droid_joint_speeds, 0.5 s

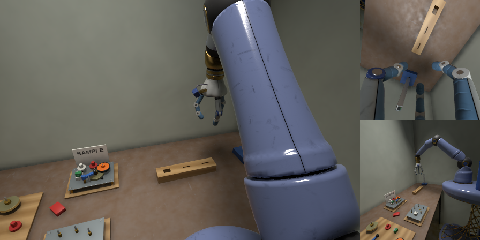R joints -14 41 -25 76 17 68 -20, 599 -13 233, -4 -1 -100, 99 14 -4, 58, tips 0 -37 147, 32 18 147, -32 19 147. Torso joints 591. Base. Camera -32 152 586, 87 -7 -50, -7 -100 2

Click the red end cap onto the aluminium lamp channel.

[-0.43, -0.11, -0.04, 0.22, 0.03, -0.11, 0.61, 0.60, 0.000, 0.000, 0.000, 0.000, 0.000, 0.000, 0.000, 0.000, 0.000, 0.001, 0.000, 0.000, 0.000]
